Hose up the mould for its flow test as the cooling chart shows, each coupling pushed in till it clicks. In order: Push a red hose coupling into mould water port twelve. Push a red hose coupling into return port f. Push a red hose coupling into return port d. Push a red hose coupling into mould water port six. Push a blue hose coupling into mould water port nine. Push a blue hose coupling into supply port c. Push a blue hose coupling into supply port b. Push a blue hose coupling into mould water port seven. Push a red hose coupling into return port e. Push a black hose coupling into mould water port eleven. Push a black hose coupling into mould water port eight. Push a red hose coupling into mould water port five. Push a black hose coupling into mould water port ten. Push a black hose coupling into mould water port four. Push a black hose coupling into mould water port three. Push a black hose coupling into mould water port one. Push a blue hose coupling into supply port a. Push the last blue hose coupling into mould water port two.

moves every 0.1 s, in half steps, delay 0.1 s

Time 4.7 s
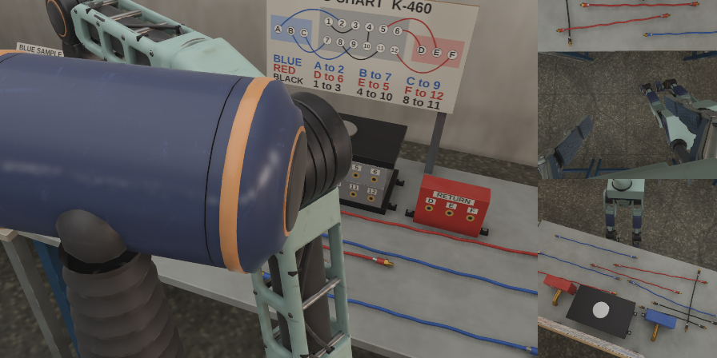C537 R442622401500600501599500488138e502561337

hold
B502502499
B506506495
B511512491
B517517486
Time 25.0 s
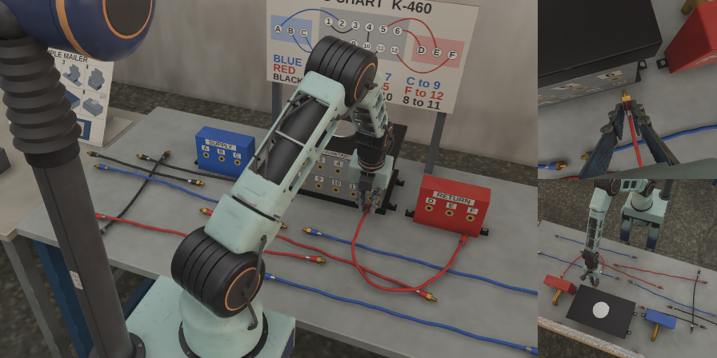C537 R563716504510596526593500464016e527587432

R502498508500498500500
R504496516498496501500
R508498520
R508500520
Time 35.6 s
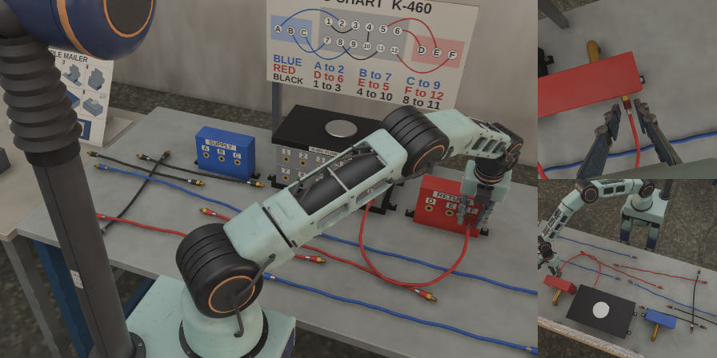C537 R624708485511596526593500462031e554605416

R470464459500536500500
R469484462500548500500e463440494
R469498466499552503500e461452507
R470502464499554503500e457460518
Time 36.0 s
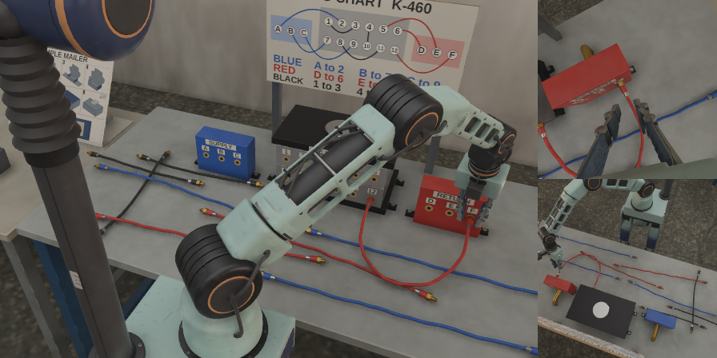C537 R618703477518596522578500437031e545591415

R470500464498556501500e454462524
R468502465498556501500
R468502465498556501500
R470504464498556501500
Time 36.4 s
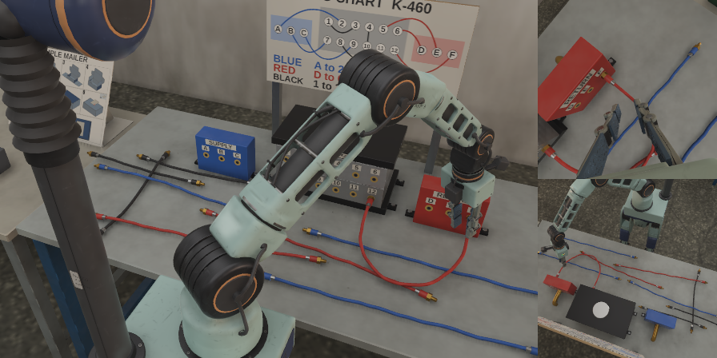C537 R611703469525596513545500411031e535584420

R469502462499556498500
R469502462499554498500
R467500463498554501500
R470500464498554501500
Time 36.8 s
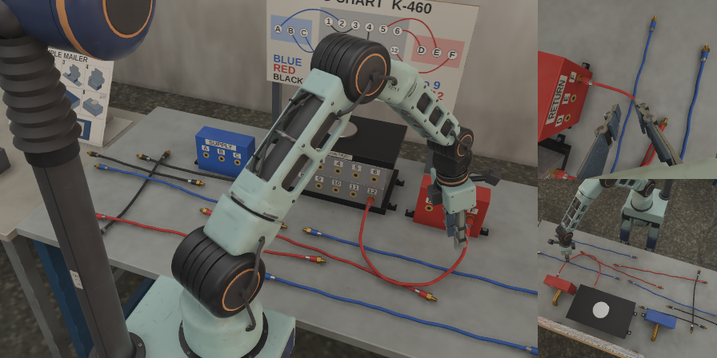C537 R605703461528596502505500400031e526580426

R469502462498554501500
R466506461498554501500
R462514457498552501500
R456526449498546501500
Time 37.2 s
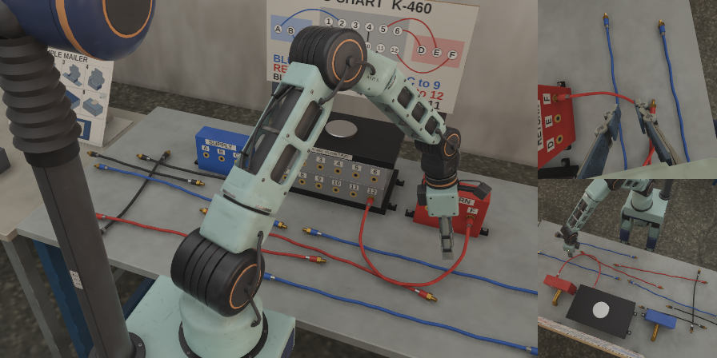C537 R598704453526596490464500407031e519579431

R457532448500538500500
R465530457500526500500
R477520473500516500500
R490510489
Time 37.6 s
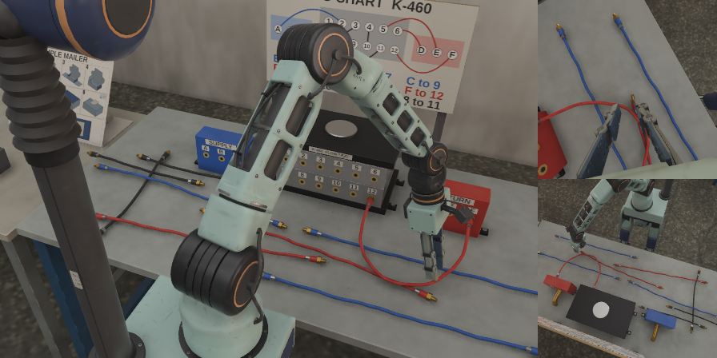C537 R589710443523596484442500418031e516579433

hold
hold
hold
R516514487498498501500
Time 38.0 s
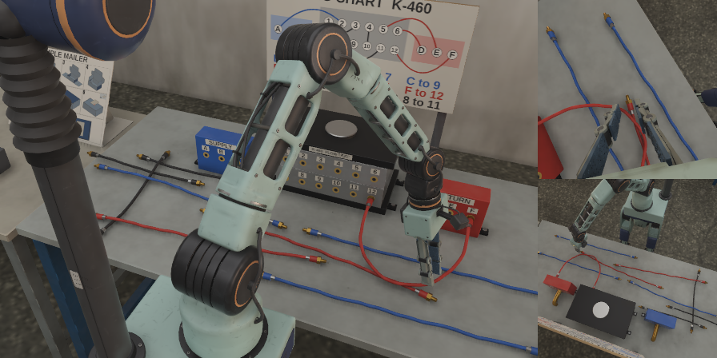C537 R589711442523596484441500419031e516580433

R530530475498496501500
R538544474499496498500
R534548478
R518552491
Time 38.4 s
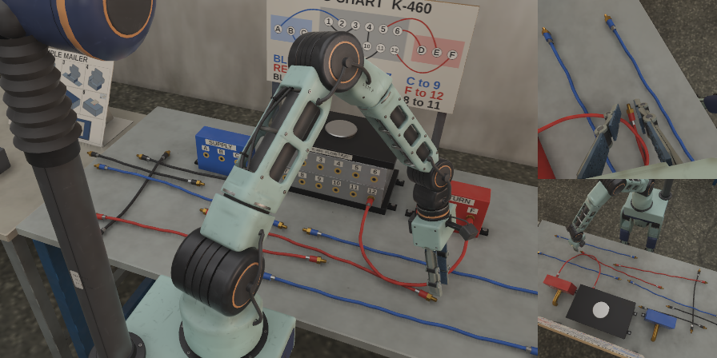C537 R595718437523596483443499418031e524586434

R504552500
R487532509500498500500
R473512518
R467500524
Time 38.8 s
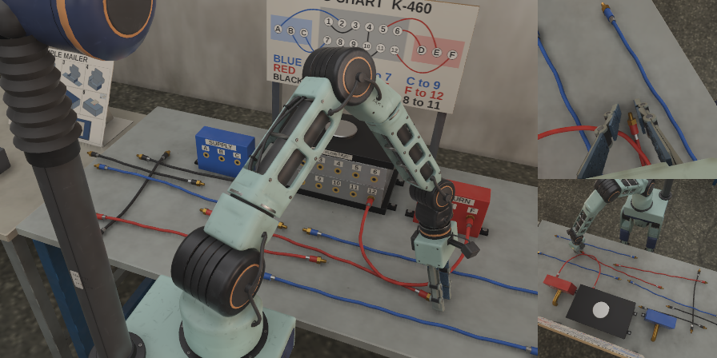C537 R595727438523596483443499418031e525590437

R469500523
R472500519
R476502515
R485502510
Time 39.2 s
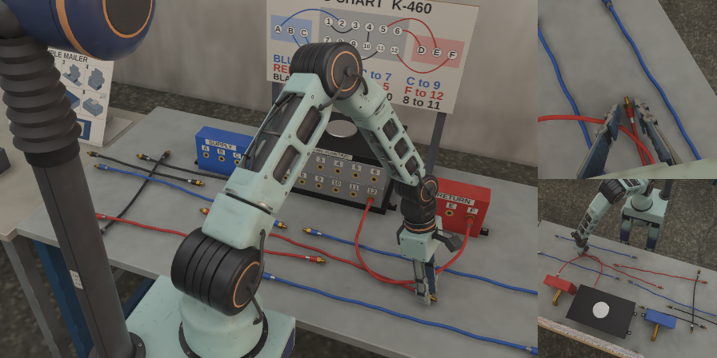C537 R588727443524596483443500418031e520589440

hold
hold
R500502500500500500469
hold
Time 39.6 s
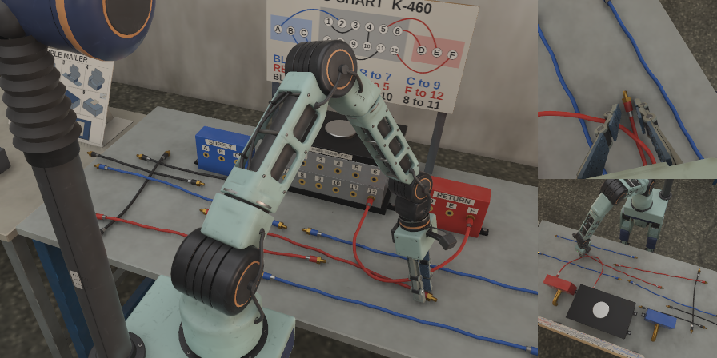C537 R587727444524596483443500418031e520589441

hold
hold
hold
hold
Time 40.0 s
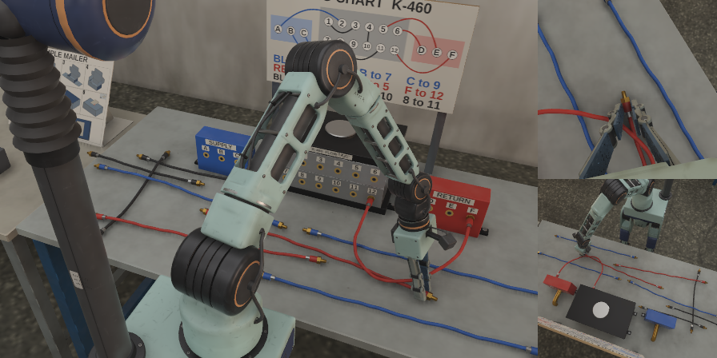C537 R587727444524596483443500418018e520589441

hold
hold
R490486480
R480470461
R472452440
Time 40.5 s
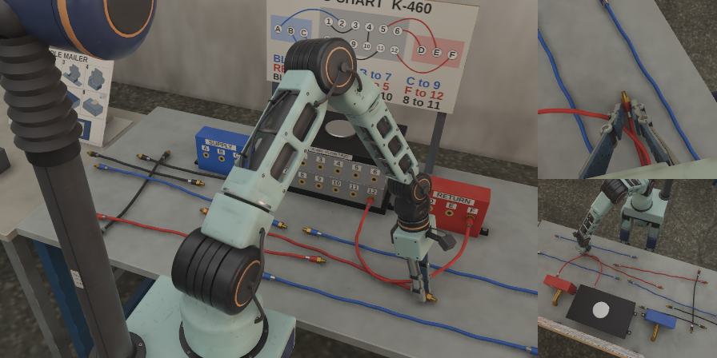C537 R585724440524596484443500418018e518585438

R470438432
R480416461498492501500
R496406500498482501500
R508436534498468501500
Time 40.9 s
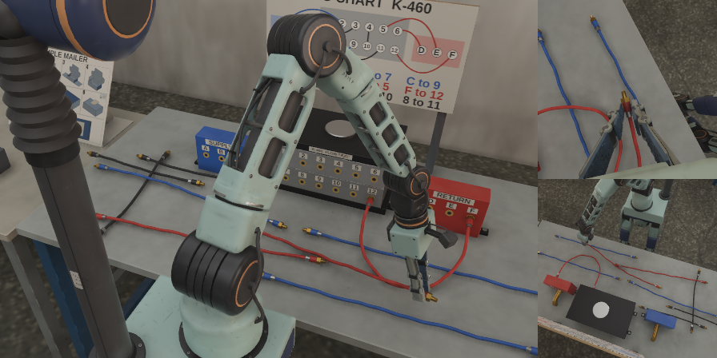C537 R580707432525596486449500414018e510572427

R517476554498454501500
R520498561498446501500
R520500561501444502500
R520500560503444501500
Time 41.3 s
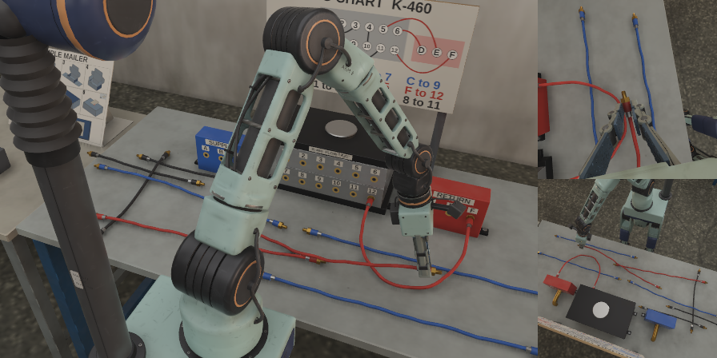C537 R584704444528596495485499401018e513571423

R520500560503446501500
R519500562500446500500
R519500562500444500500e544510475
R518502561503446501500e547512473
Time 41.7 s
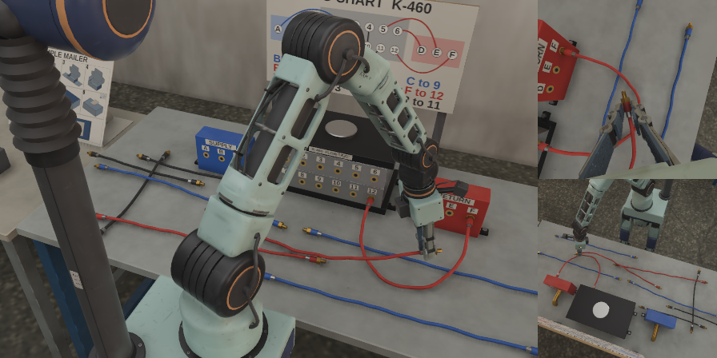C537 R588705457528596506526499404018e521572420

R519500562503446501500e547516478
R517500563501444502500
R516500562500444500500
R518498561502444499500
